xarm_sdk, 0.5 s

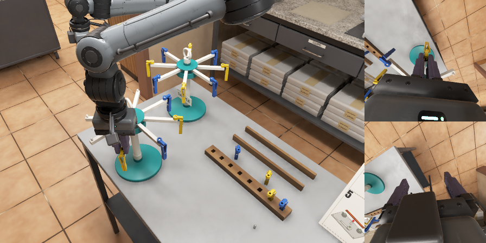R 608 -210 1024, 9 0 -100, 0 -100 0, 94. L 592 288 1030, -3 -4 -100, 91 -41 -1, 12. Base. Camera 643 820 1594, -28 -68 -68, -92 39 0
right.set_servo_cartesian([608.2, -210.1, 1024.0, 179.9, -5.4, 0.1])
right.set_gripper_position(850)
left.set_servo_cartesian([591.9, 288.3, 1029.5, -179.4, 2.7, 65.6])
left.set_gripper_position(105)
base.move(0.0, 0.0, 0.0)

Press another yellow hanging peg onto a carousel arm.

right.set_servo_cartesian([607.5, -210.3, 1023.8, 179.8, -5.4, 0.1])
left.set_servo_cartesian([591.3, 288.1, 1023.4, -179.4, 2.7, 65.6])
left.set_gripper_position(0)
base.move(0.0, 0.1, 0.0)
